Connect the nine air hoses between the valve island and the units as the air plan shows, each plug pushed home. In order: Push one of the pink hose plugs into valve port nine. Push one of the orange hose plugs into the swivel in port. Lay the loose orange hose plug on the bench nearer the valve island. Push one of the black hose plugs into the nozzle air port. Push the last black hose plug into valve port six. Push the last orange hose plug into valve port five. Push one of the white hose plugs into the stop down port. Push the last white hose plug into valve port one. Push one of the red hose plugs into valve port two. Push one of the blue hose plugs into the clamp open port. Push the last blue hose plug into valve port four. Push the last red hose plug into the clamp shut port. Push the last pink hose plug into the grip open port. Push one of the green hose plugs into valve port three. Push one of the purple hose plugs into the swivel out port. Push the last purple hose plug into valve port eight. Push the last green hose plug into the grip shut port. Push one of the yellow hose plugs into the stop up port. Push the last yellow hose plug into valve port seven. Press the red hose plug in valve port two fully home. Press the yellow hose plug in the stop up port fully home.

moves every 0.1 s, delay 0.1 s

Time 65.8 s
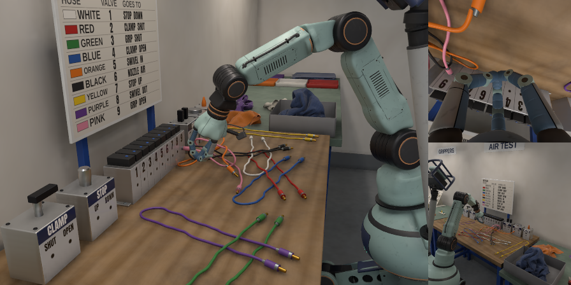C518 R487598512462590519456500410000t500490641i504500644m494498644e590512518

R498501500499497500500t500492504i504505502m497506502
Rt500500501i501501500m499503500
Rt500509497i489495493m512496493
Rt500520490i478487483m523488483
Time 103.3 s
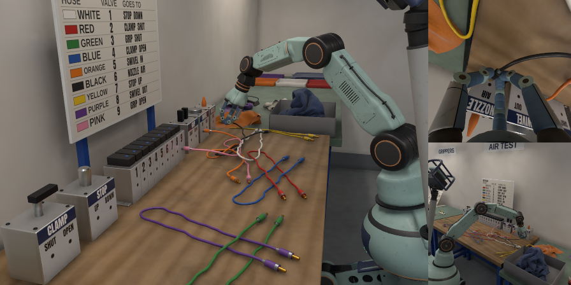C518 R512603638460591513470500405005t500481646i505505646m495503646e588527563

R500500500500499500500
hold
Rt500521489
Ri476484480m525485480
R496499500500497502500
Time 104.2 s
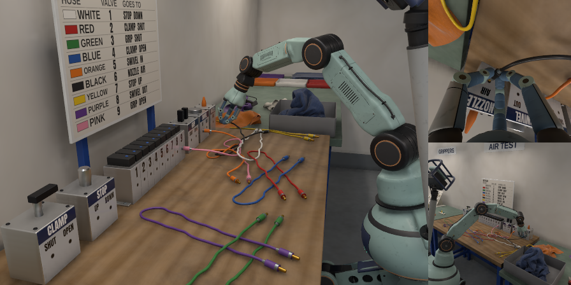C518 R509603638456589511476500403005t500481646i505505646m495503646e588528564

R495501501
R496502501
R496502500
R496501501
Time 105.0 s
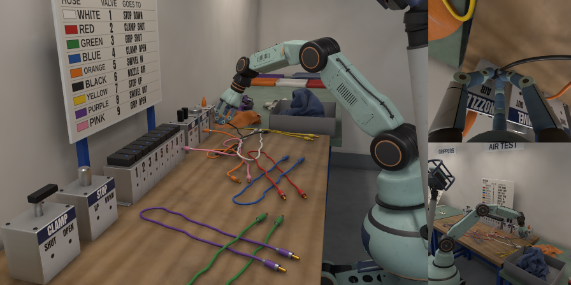C518 R506603639456589510477500403005t500481646i505505646m495503646e586530565

hold
R497500501
R495500502
hold
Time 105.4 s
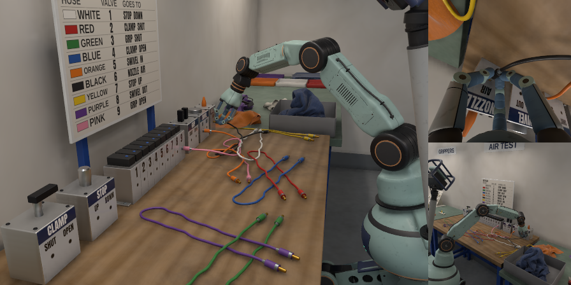C518 R506603639456589510477500403005t500481646i505505646m495503646e586531566

hold
hold
R493500501
R490500502
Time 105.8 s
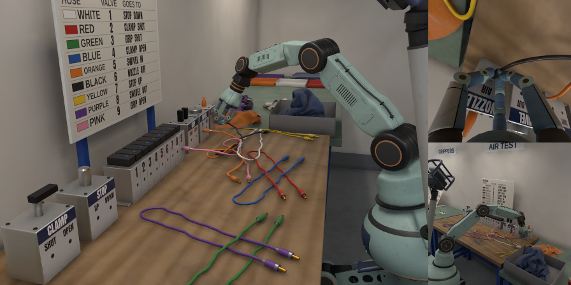C518 R505603639456589510477500403005t500481646i505505647m495504646e585532566

R489501503
R488500503
R488500503i474484479
R488501503i473483478m523485480
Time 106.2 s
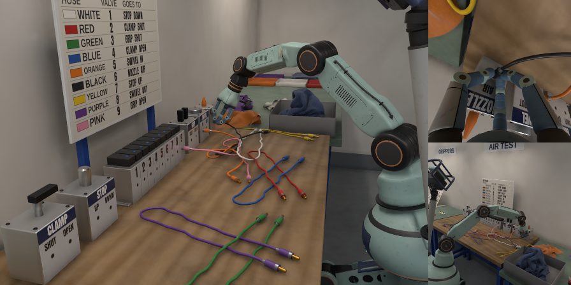C518 R503603640456589510477500403005t500482646i507505647m497504646e584534567

Rt500521489i472483477
R492502502
R495502501i472483478
R498502500
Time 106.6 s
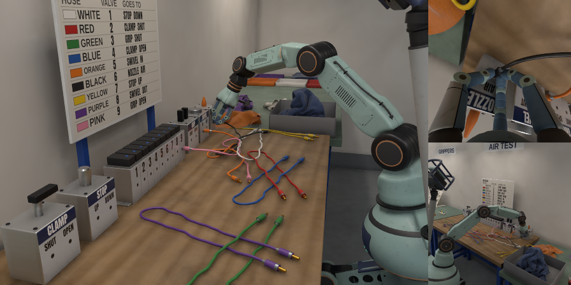C518 R502603640455589510477500403005t500482646i508505647m498504646e584533567

R498502500t500520490
hold
hold
hold
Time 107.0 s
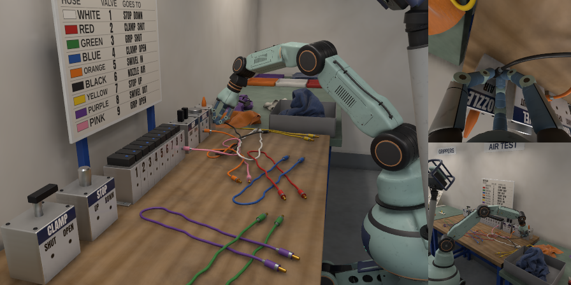C518 R503603640455589510477500403005t500482646i508505647m498504646e584533567

Rt500487499i503501499m494503502
Rt500488497m492505503
Rt500490496m489507504
Rt500488500m487508505
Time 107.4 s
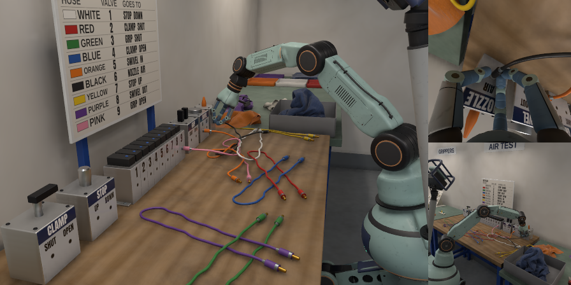C518 R503603640455589510477500403016t500472643i511507647m497506646e584533567

Rt500494502i499498499m484507505
Rt500497503i498496499m482505505
Rt500502502i498494499m481504506
Ri498493499m480502506
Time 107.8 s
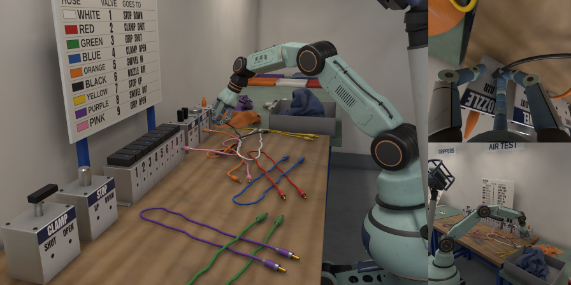C518 R503603640455589510478500403020t500466645i510507647m495507647e584533567

Ri498492498m480501506
Ri499491498
Ri500492498m481500506
Ri501493498m482501505
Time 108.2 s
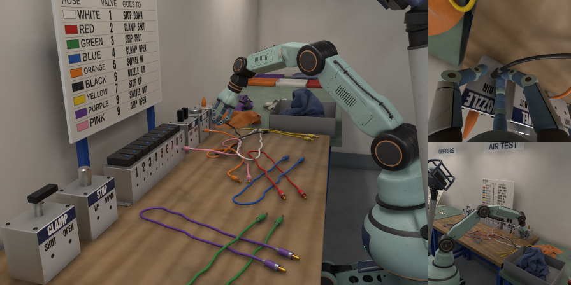C518 R503603639455589510478500403018t500467646i509505647m494505648e584533567

Ri501494498m483501505
Ri502496497m484502503
Ri502497498m485502503
R498498501i502498498m485502502
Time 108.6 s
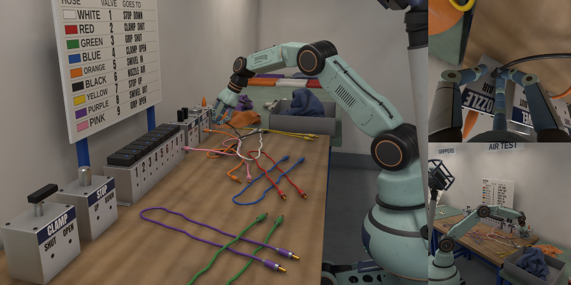C518 R503603639455589510478500402018t500467646i511505645m496505647e584533567

R501490500i501499500m485503503
R507480499500506500500i500500501m485504504
R516471496500518500500i497500502
R522472494500527500500m493502504
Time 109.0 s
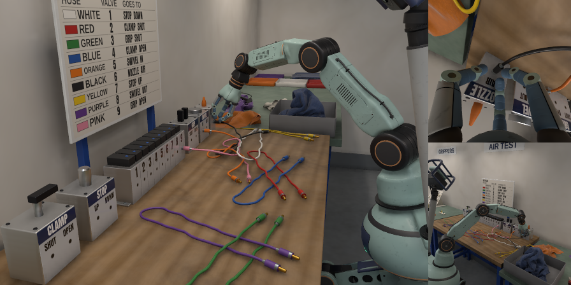C518 R507596639456589515466500406026t500467646i511505647m484508650e587527563

R522478494500531500500i498501500m505499499
R519487496500533499500t500499500i500500499m509497497
R516492497499532499500m509497496
R515494497499531500500t500499501
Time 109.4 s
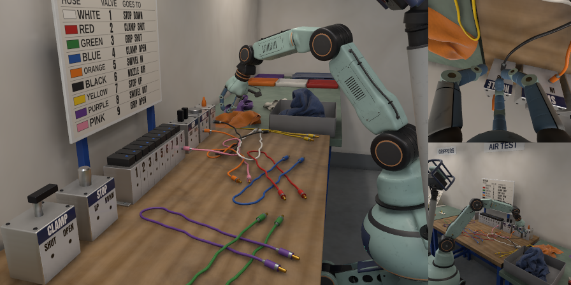C518 R515589638466589532431499428022t500467646i510506647m488507649e591520554

R515495498500531500500
R514497498500531500500m501499499
R514498498500532500500
R515499499500535500500
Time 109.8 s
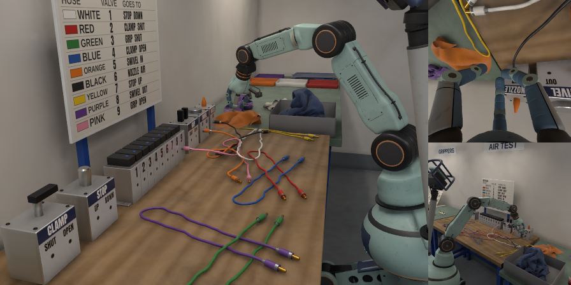C518 R523588637486589544404498472021t500466647i510506646m492505647e592517549

R517499500500537500500
R518501500500539500500
R519502500500541500500
R520503501500541500500
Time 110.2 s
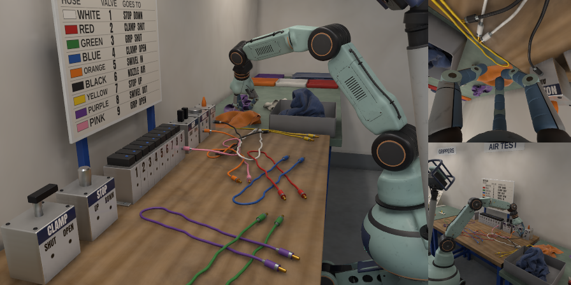C518 R531587637512589545404498529021t500466647i510506646m492505647e587521551

R521505502500542500500
R521507502500542501500
R522508502500542500500
R523510501500540500500
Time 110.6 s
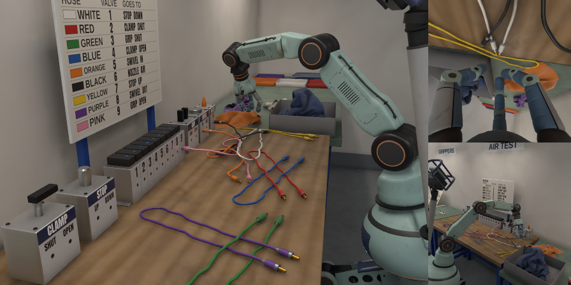C518 R541590637535589530440497580021t500466647i510506646m492505647e582529559

R522513501501536500500
R519515501501528500500
R513515500500516500500
R507513499
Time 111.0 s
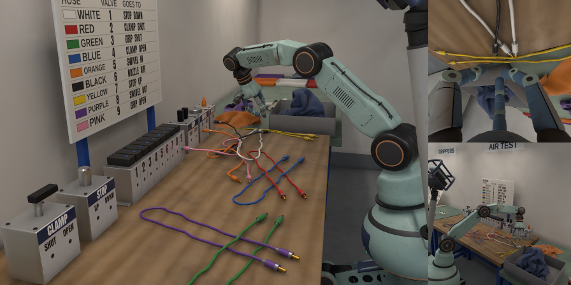C518 R549596637544589514477496597021t500466647i510506646m492505647e581535565

R502507499500501500500
hold
hold
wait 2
R501504499499493500500
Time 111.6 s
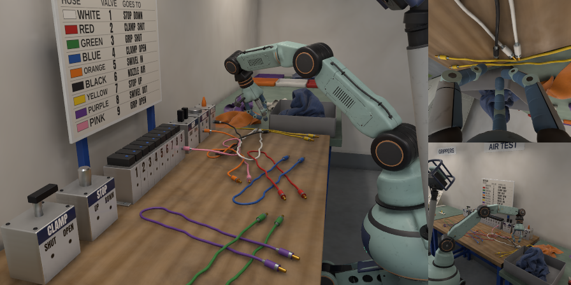C518 R550597637544589514478496597021t500466647i510506646m492505647e581534565

R502508497499487500500
R502510496500485500500
R502510497500484500500
R502510497500484500500
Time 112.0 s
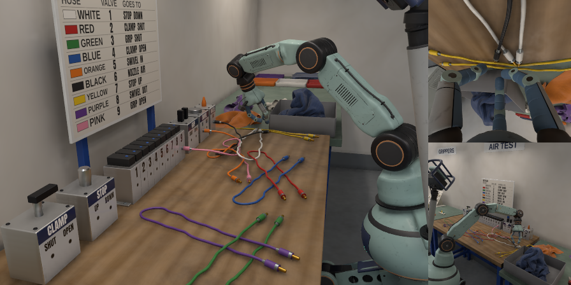C518 R551602636540589522458497590021t500466647i510506646m492505647e584529560

R502509496500485500500
R501505498500491500500
hold
R500501500
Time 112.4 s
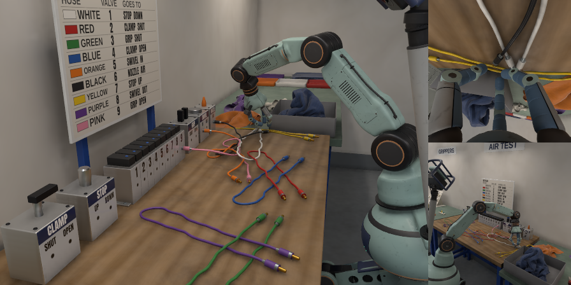C518 R551604635537589528445497584021t500466647i510506646m492505647e585526557

hold
hold
R499505500498499503500
R498510501496498506500
R499511501496497506500
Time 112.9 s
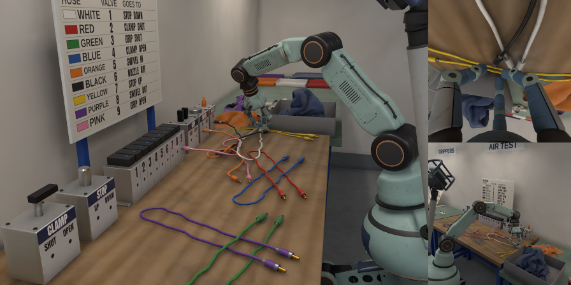C518 R551606635534590526445497583021t500466647i510506646m492505647e586525558

R499510501496498506500
R499506500497499504500
R500502500499499502500
R500501500i502502502
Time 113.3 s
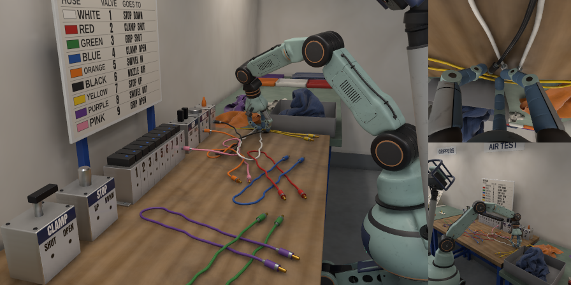C518 R550609635527594522443497582019t500466647i509505645m492505647e587525559

R500501500i504502503
Ri506503504
Ri508504505
Ri510504505
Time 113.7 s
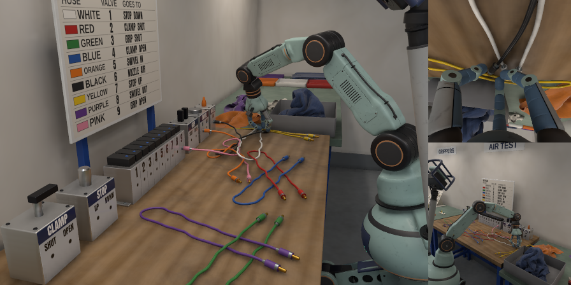C518 R550609635527594523442497582019t500466647i508505646m492505647e587525558

Ri512505505
R499502499i513505504
R493500492501501498500i515506504
R488499485501502497500i515505503
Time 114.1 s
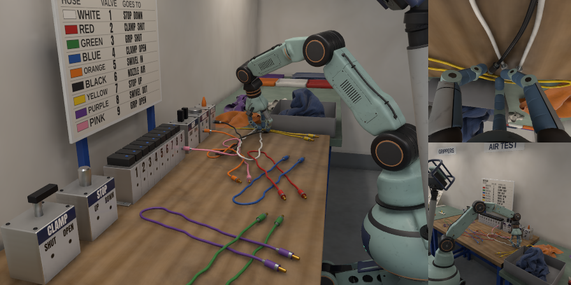C518 R550609635527594523443497582020t500466647i509507647m492505647e587525558

R490504488501502498500i515503503
R496510496i502500500
R500510499i491497498
R501507500i485495496
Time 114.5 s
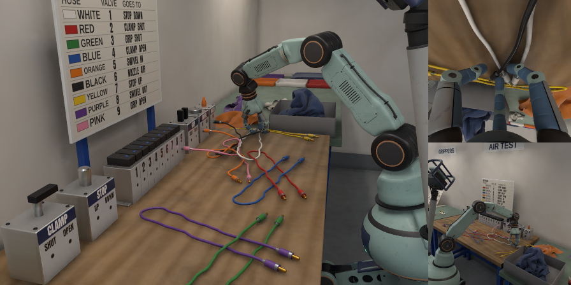C518 R546610631529593524444497583027t500466647i520509649m492505646e585526557

R503505504i485496496m499501501
R506502507i485495495m498502501
R507500507i492497498m498503502
R506500506i501499500m499504501
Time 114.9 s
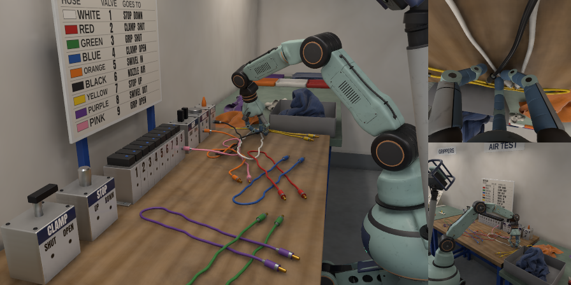C518 R548612633530593523444497583019t500466647i505506646m490504647e585526558

R505500507i505500501m501502500
R505500508i505500501m502501499
Ri504500501m503501499
R501500502m503501499
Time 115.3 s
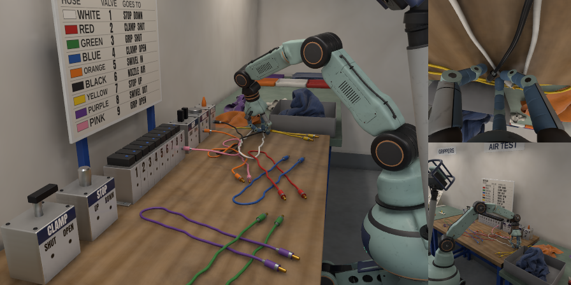C518 R550612636530593523444497583019t500466647i508505646m491504646e586526559

hold
Rm501502500
Rm499503501
Rm498503501
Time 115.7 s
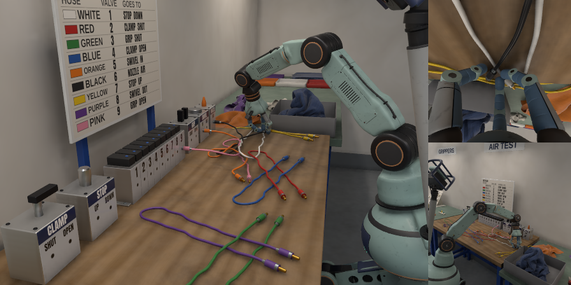C518 R550612636530593523444497583019t500466647i509505646m493504646e586526559

Rm497504502
Rm496504502
Rm496503503
hold
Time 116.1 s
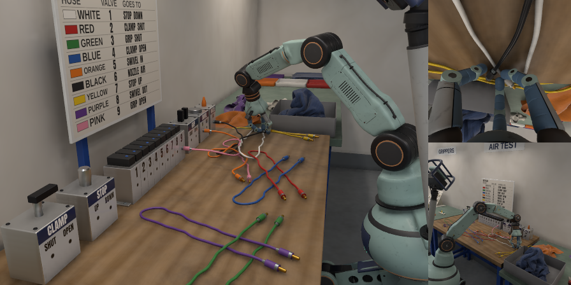C518 R550612636530593523444497583021t500466647i509506646m491506647e586526559

hold
Rm500501500
Rm503500498
R501502501501500499500m505499497
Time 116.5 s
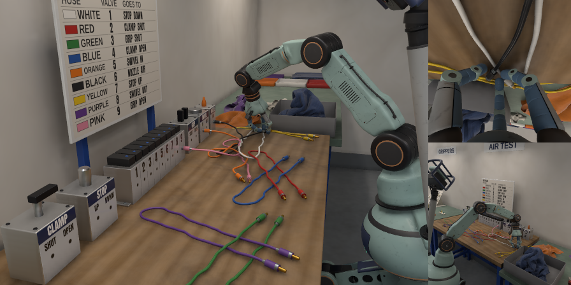C518 R550612636530593524444497583022t500466647i509506646m489506648e586526559

R503502503502500498500m506498496
R504503505502500497500m506498496
R505503505502500496500m504500498
R504503504502500497500m501502501
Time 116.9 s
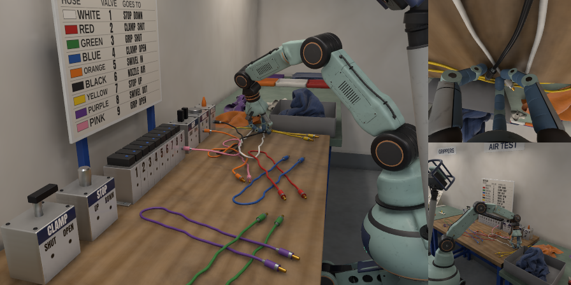C518 R552612637533591526444497583017t500466647i509505646m495503644e585527560

R503503502501500498500i503503501m498503503
Rt500500499i504504502m495505505
Ri505504503m493506505
Ri507504504m491507505
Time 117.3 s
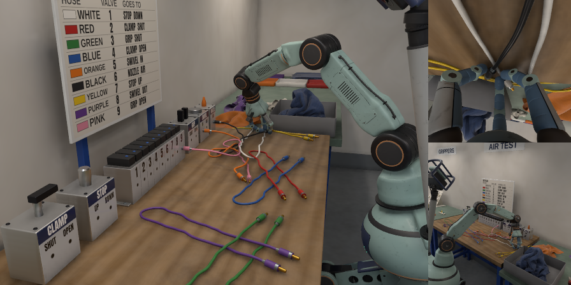C518 R552612637535590527444497583019t500467646i508506646m493504647e585527560

Ri509503505m491508504
Ri511502505m494507502
R500504501i512500505m499505499
R500501501t500500501i513500505m506500496
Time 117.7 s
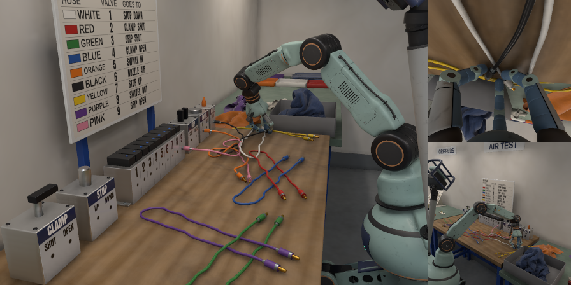C518 R552612638535590527444497583026t500466646i509506646m485509650e585527560

Ri514500505
Ri515500504
Rm503500498
Ri513501503m503500498
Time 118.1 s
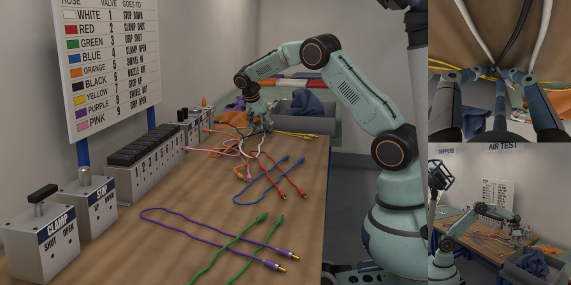C518 R552612638535590527444496583024t500466647i511505647m489509647e585527560

Ri512502503
Ri511502503m503501498
Rt500507500i497500500m497499501
R499503498t500513500
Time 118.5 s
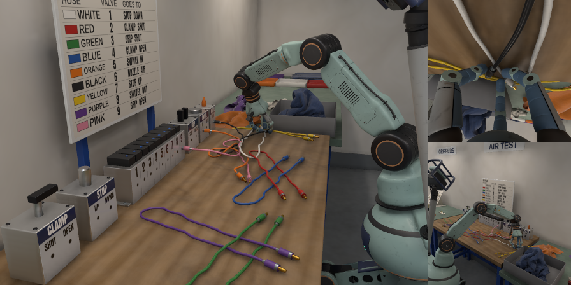C518 R553612638535590527444497583024t500466647i512506647m490509645e585527560

R498504497t500513500
R498505498t500513499
R499505499t500513500
R500507500t500512495i487490492m516492492
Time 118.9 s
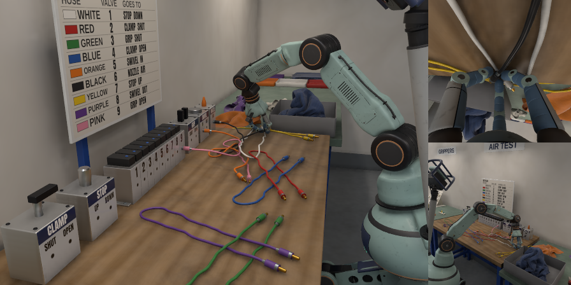C518 R552612637535590527444497583014t500481647i507507646m486507647e585527559

R500509501t500522487i473481479m530483479
Rt500529480i466477468m537478469
Rt500528483i469479471m532480473
Rt500529482i468479468m533480470
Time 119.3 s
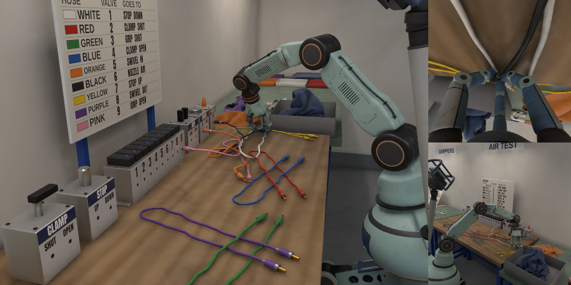C518 R552613637535590527444497583006t500483646i503504645m492506645e584528560

hold
Ri469480469m532481471
hold
Rt500528483i470480470m531481472
hold
R499507501t500527484i471481472m531482473
R498501501
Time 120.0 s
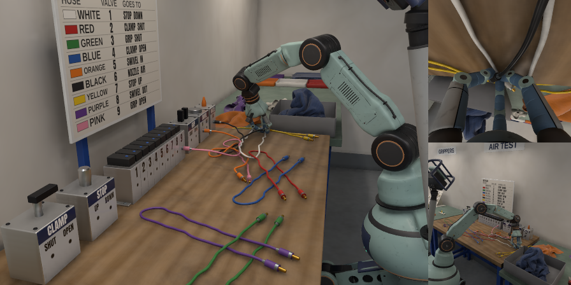C518 R552613637535590527444497583006t500483646i503504645m492505645e584528560

R497495501500497501500
R496486499500485500500
R494479497500473500500t500525486i473482475m528483477
R492481495501466500500t500521489i478484481m524486482
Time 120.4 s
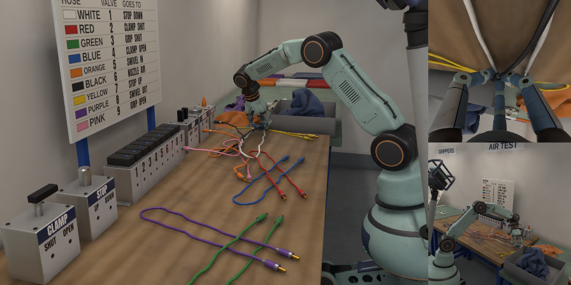C518 R550607636529590534428497569006t500483646i503505645m492505646e587523555

R492486495501463499500t500523487i475483478m526484479
R492488495500462499500t500525485i473482474m529483475
R493490495500463499500t500526485i472481473
R493492495501465500500
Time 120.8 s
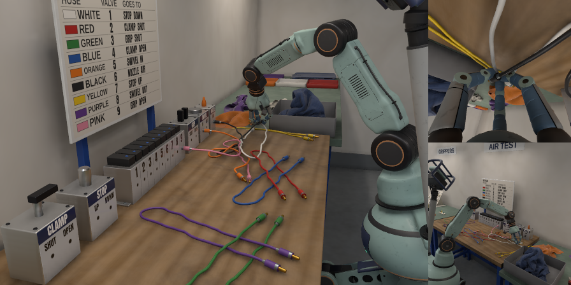C518 R546602635508589545402499520006t500483646i503505646m492505646e595515547

R493493496501467500500
R494493497500470499500t500521489i478484481m524486482
R494494497500472499500t500518491i481486484m522488485
R494496497501474500500
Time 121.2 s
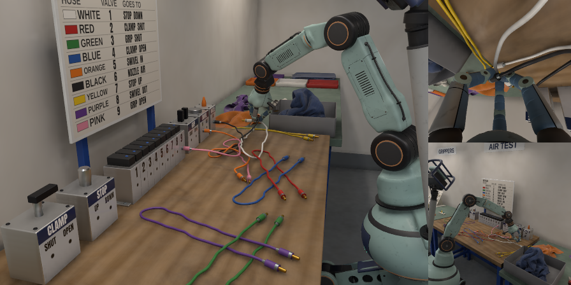C518 R542599633488589544403499475006t500483646i503505646m491505646e600511543

R493496496501475500500
R490496494501476500500
R485496491500476500500
R478497483500480500500
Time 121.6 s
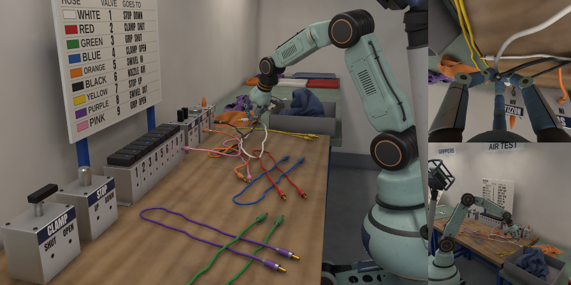C518 R537598630473588538419500442006t500482646i503505645m491505646e602510542

R474499475499483499500
R476499470499479498500i482486485m521488485
R482499471498473498500
R485499472498469498500
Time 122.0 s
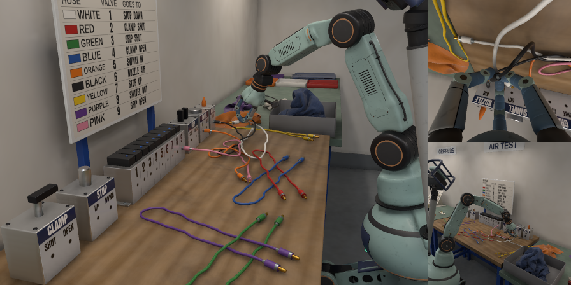C518 R527597618464590527442501419006t500482646i502505645m491505646e602509540

R485500472498467498500
R485499471498464498500
R485499470499463498500t500520490i480485483m523487483
R484499467499463497500t500522488i477483480m525485480
